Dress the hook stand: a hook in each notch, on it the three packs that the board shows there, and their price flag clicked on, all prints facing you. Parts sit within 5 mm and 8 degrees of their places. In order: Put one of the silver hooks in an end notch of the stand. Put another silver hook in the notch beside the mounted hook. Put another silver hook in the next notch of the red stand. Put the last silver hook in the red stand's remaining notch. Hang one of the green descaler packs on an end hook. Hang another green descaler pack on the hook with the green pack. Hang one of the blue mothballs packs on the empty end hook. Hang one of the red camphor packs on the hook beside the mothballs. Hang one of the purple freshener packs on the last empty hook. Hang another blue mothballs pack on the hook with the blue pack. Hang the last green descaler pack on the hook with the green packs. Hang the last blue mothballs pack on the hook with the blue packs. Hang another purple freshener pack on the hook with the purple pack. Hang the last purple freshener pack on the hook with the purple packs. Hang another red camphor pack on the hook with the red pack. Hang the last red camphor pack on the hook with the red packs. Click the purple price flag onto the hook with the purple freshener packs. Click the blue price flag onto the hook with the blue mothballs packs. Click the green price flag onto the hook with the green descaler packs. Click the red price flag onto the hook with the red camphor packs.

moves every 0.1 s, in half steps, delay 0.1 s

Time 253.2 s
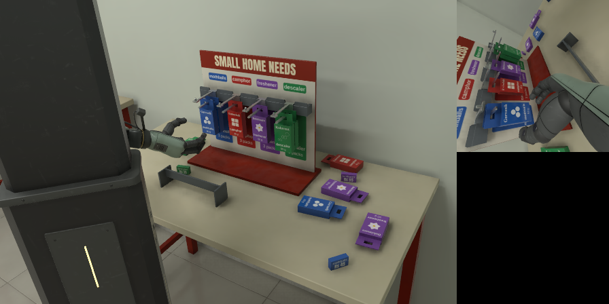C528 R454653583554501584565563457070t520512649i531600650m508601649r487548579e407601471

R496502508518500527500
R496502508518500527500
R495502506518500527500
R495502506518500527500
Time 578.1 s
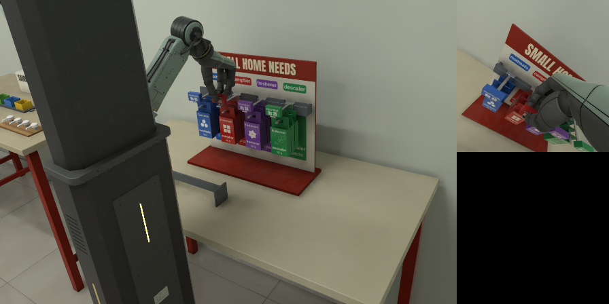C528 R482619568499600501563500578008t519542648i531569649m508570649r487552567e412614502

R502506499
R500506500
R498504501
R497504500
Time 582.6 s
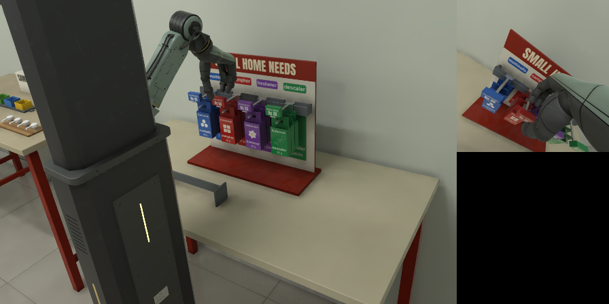C528 R482613568500600501563500578053t519520648i531592650m508593650r487548580e414613504

R479480468505498496500t501489500i500511500m500510500
R472490456506496495500t501489500i499511500m500511500
R469498451506496495500t500489500i499510500m500511500
R469502451505496496500t500489500i500510500m500511500
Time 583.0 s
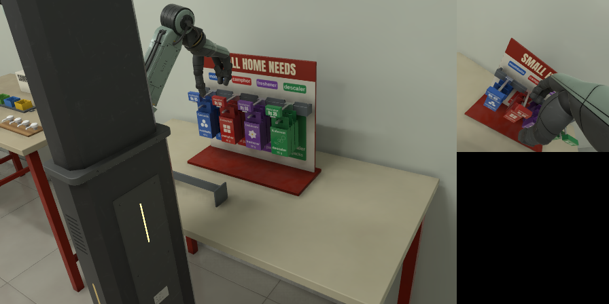C528 R478608562502600504561495579081t520506648i531607650m508606650r487548580e412614500

R467504450505496496500t500489500i500510500m500511500
R466504451506496495500t500490499m500511500
R466504451506496495500t500492499i500505500m500508500
R468502447506496495500i500503500
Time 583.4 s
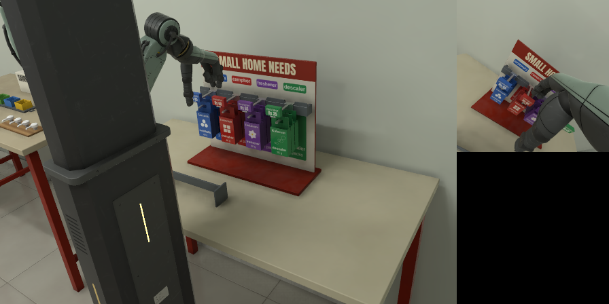C528 R470608551506599509559489580110t519491648i531620650m508621650r487548580e400617491

R472502453505498496500i500504500
R482504466503498498500
R491506482502498499500
R498504494
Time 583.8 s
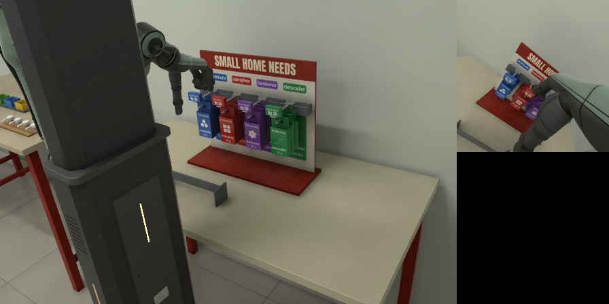C528 R464609541510599514556483581115t519487647i531625649m508625650r487548580e389618485

hold
hold
hold
hold
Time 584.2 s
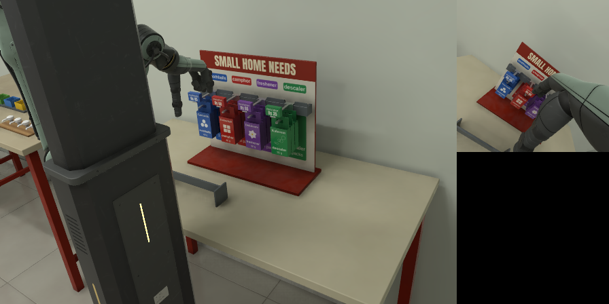C528 R464609540510599514556483581115t519487647i531624650m508625650r487548580e388618485

hold
hold
hold
hold
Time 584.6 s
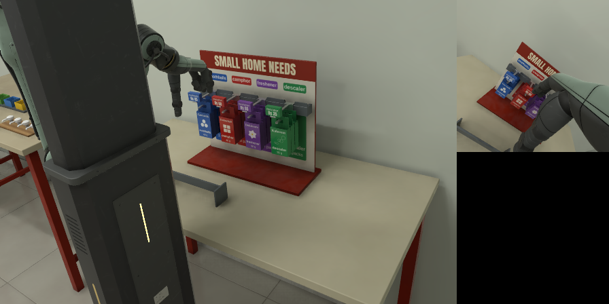C528 R464609540510599514556483581115t519487647i531624650m508625650r487548580e388618485

hold
hold
hold
hold
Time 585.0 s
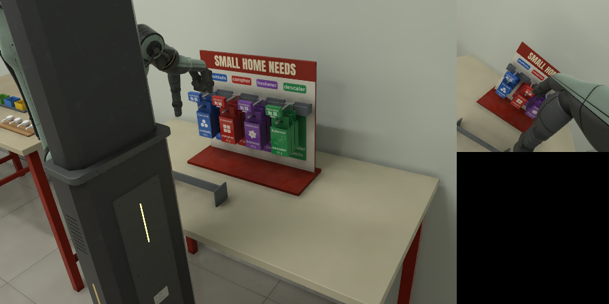C528 R464609540510599514556483581115t519487647i531624650m508625650r487548580e388618485

done
